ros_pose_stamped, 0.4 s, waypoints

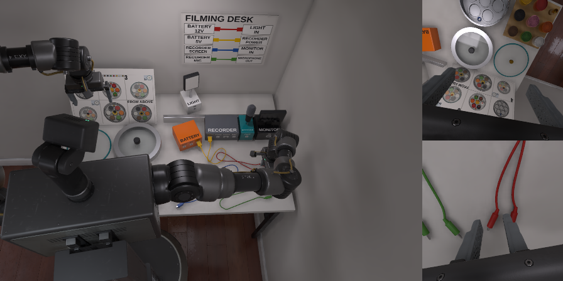R 277 -689 49, 0 3 -100, 100 -1 0, 32. L 457 10 474, 0 0 -100, 0 100 0, 110. Base. Camera -264 -221 1381, 47 -16 -87, -18 -98 8
right_pose: {position: {x: 0.2765, y: -0.6892, z: 0.0486}, orientation: {x: -0.711, y: -0.703, z: -0.010, w: 0.010}}
right_gripper: {position: 0.0323}
left_pose: {position: {x: 0.4568, y: 0.0096, z: 0.4743}, orientation: {x: 0.000, y: -1.000, z: 0.000, w: 0.000}}
left_gripper: {position: 0.1100}
base: {forward: 0.0000, left: 0.0000, turn_left: 0.000}

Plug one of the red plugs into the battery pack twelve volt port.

right_pose: {position: {x: 0.2728, y: -0.6997, z: 0.0267}, orientation: {x: -0.775, y: -0.631, z: -0.020, w: 0.015}}
left_pose: {position: {x: 0.4568, y: 0.0100, z: 0.4743}, orientation: {x: 0.000, y: -1.000, z: 0.000, w: 0.000}}
base: {forward: 0.0001, left: 0.0000, turn_left: 0.000}
